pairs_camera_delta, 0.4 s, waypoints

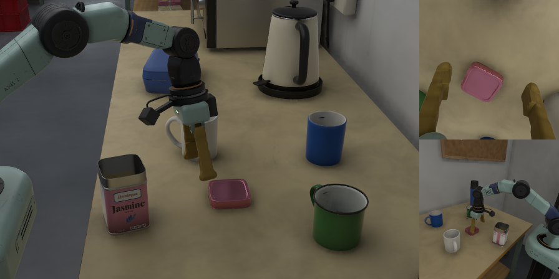R -19 42 991, 14 93 34, -28 -29 91, 100. Camera 570, 0 -89 -46

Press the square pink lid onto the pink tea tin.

position x=+42 y=+3 z=+1 rotation rx=+10.7 ry=+12.6 rz=-0.9
